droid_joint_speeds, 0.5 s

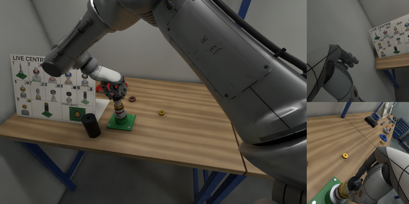R joints 122 15 -124 78 132 -90 168, 634 -47 165, 0 -1 -100, -30 -95 1, 19, tips 15 26 134, 17 74 136, 7 48 68, -11 47 60. L joints 17 108 29 104 106 -94 26, 460 524 501, 0 0 -100, -100 0 0, 104, tips 9 10 133, 25 -112 135, 7 -113 135, -11 -113 131. Torso joints 711. Base. Head -20 41. Camera 133 -25 557, 70 -26 -66, -34 -94 0

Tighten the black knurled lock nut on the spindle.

[0.20, 0.27, -0.08, 0.88, -0.98, 0.71, -0.66, 0.75, -0.003, -0.012, 0.000, 0.000, 0.015, 0.000, 0.000, -0.002, 0.013, -0.001, -0.006, 0.013, 0.00, -0.01, 0.00, 0.00, 0.00, 0.00, 0.00, 0.00, 0.000, 0.000, 0.000, 0.000, 0.000, 0.000, 0.000, 0.000, 0.000, 0.000, 0.000, 0.000, 0.001, 0.000, 0.000, 0.000, 0.00, 0.00]
